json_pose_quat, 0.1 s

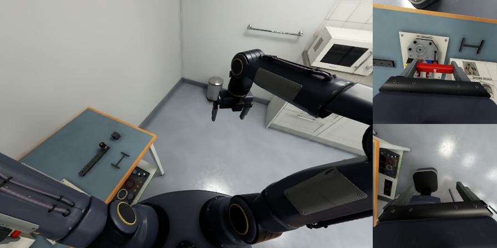R 395 -206 370, 0 0 -100, 0 -100 0, 110. L 111 592 147, 1 0 -100, -88 48 -1, 83. Base. Camera 48 -5 774, 62 -5 -78, -8 -100 0
{"right": {"position": [0.395, -0.206, 0.370], "rotation": [0.000, 1.000, 0.000, -0.001], "gripper": 0.110}, "left": {"position": [0.111, 0.592, 0.147], "rotation": [0.003, -0.511, 0.859, -0.003], "gripper": 0.083}, "base": [0.000, 0.000, 0.000]}

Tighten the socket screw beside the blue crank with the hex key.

{"left": {"position": [0.111, 0.592, 0.145], "rotation": [0.005, -0.577, 0.817, 0.001], "gripper": 0.073}}
